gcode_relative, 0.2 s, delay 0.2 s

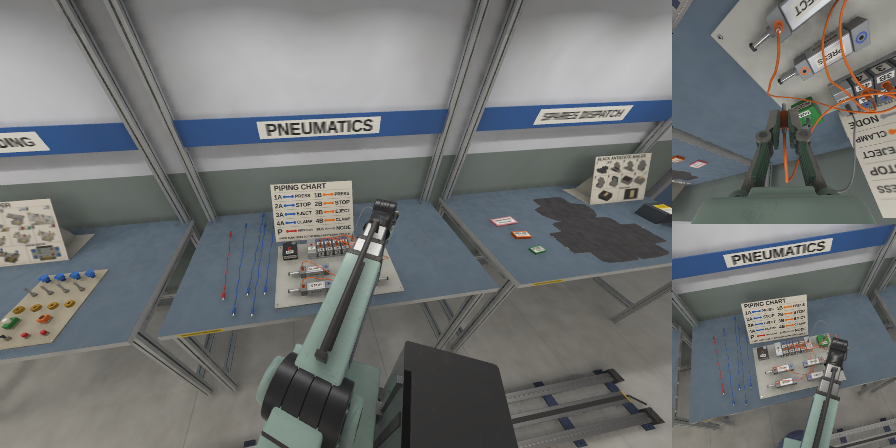R -31 -598 182, -5 -27 -96, 99 -14 -1, 10. Base. Camera -23 88 852, 20 -74 -65, -96 -27 0

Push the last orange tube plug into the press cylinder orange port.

G91 G1 X12.7 Y1.4 Z-33.5 A-4.9 B1.8 C-6.4 S0.0
